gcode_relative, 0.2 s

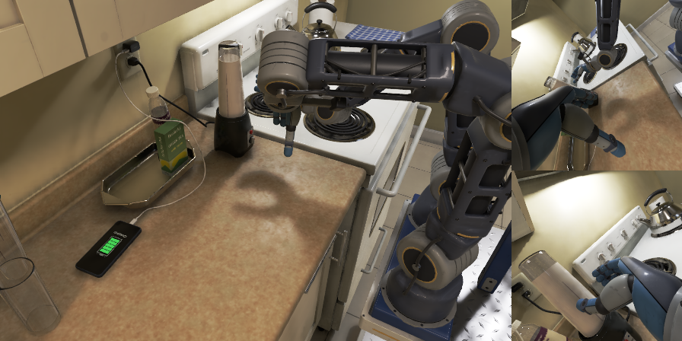R 730 -84 210, 91 42 0, 42 -91 0, 46, tips 13 10 105, 18 69 105, 3 68 105, -10 69 103. L 517 189 271, 0 0 -100, -43 90 0, 81, tips 13 10 103, 18 -89 104, 3 -89 105, -11 -90 102. Camera 263 760 686, 39 -68 -63, -87 -49 -1

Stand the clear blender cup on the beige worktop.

T1 G91 G1 X6.3 Y3.4 Z0.0 A0.0 B0.0 C0.0 S63.7
T1 M100 (thumb) -0.3 -14.3 0.1
T1 M100 (index) 0.0 13.6 0.5
T1 M100 (middle) 0.0 13.8 0.0
T1 M100 (ring) 0.0 13.8 0.0
